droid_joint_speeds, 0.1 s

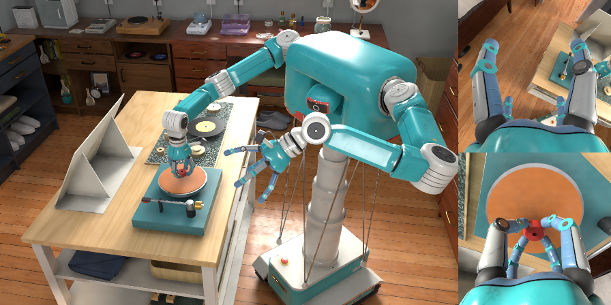R joints 68 21 -48 49 61 -92 1, 590 -167 107, -1 1 -100, 84 55 -1, 32, tips 0 -22 123, 22 0 123, 0 24 123, -24 0 123. L joints 64 69 -42 106 -109 58 -4, 593 259 374, 71 -35 -61, 25 -68 69, 126, tips 0 73 123, 73 0 123, 0 -73 123, -73 0 123. Torso joints 474. Base. Camera 1029 941 1026, -41 -71 -58, -86 52 -3

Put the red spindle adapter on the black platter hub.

[-0.03, 0.00, 0.00, 0.02, -0.01, 0.01, 0.01, 0.86, 0.000, 0.000, 0.000, 0.000, 0.000, 0.000, 0.000, 0.000, 0.000, 0.000, 0.000, 0.000, 0.00, 0.00, 0.00, 0.00, 0.00, 0.00, 0.00, 0.00, 0.000, 0.000, 0.000, 0.000, 0.000, 0.000, 0.000, 0.000, 0.000, 0.000, 0.000, 0.000, 0.000, 0.000, 0.000, 0.00]
